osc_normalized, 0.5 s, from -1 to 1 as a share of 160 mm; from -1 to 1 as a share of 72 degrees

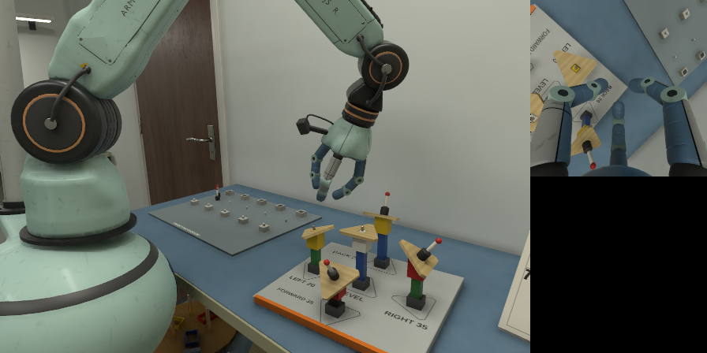R 380 -187 159, -6 41 -91, 93 35 9, 32, tips 0 -24 147, 21 12 147, -21 12 147. Base. Camera -153 -591 348, 66 72 -23, 73 -68 -4

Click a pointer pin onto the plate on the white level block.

[0.140, 0.727, -0.098, -0.072, -0.060, 0.116, 0.54, 0.000, 0.000, 0.000, 0.000, 0.000, 0.000, 0.000, 0.000, 0.000, 0.000, 0.000, 0.000]
